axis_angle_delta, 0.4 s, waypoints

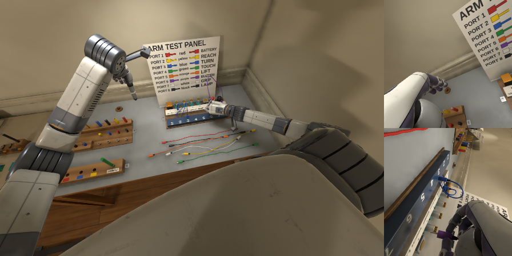R 565 -406 103, 82 -28 -50, 35 94 5, 2, tips 18 33 107, 19 56 108, 7 45 62, -10 43 56, -22 42 51. L 625 -13 356, 0 0 -100, -100 0 0, 96, tips 15 12 123, 21 -106 124, 4 -106 125, -13 -107 122, -28 -104 102. Base. Camera 112 -32 741, 48 -25 -84, -46 -89 0

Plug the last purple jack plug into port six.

right position: 0.0 0.0 -2.4; rotation: 0.66 -0.63 -0.40 5.1; gripper: 0.0; thumb: 0.1 0.6 -0.3; index: 0.1 -0.6 -0.3; middle: 0.0 -0.1 0.1; ring: 0.0 0.0 0.0; little: 0.0 0.0 0.0
left position: 0.0 0.0 0.0
base: 0.0 0.0 0.0
